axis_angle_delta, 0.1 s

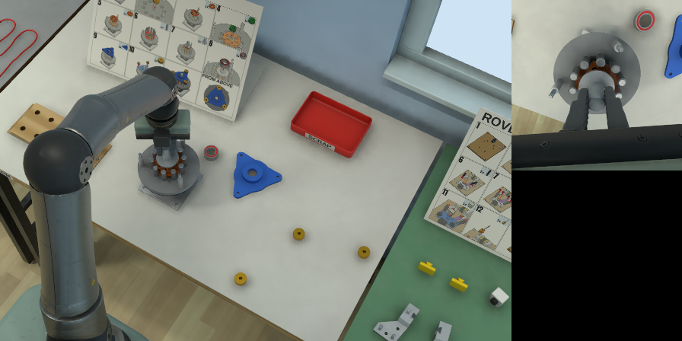R 480 115 963, 0 0 -100, 52 -85 0, 19. Base. Camera -184 -446 2303, 46 24 -86, 51 -86 3

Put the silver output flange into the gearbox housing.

position: 0.0 -0.1 -0.5; rotation: 0.61 -0.78 0.14 0.1; gripper: 0.0
base: 0.0 0.0 0.0
